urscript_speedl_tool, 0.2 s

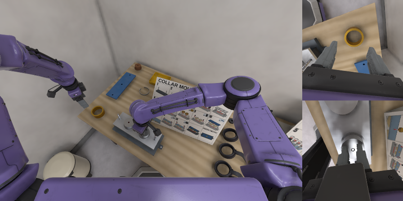R -39 603 227, 0 100 0, 51 0 86, 20. L -379 541 378, -1 100 0, -51 0 86, 69. Base. Head 0 55. Camera 1522, 0 82 57, 100 0 0

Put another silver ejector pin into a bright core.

speedl(in_tool([0.000, 0.000, 0.000, 0.00, 0.00, 0.00]), a=5) # right
rq_move(202) # right
speedl(in_tool([0.000, 0.000, 0.000, 0.00, 0.00, 0.00]), a=5) # left
rq_move(69) # left
set_base([0.000, 0.000, 0.00])
set_head([0.00, 0.00])
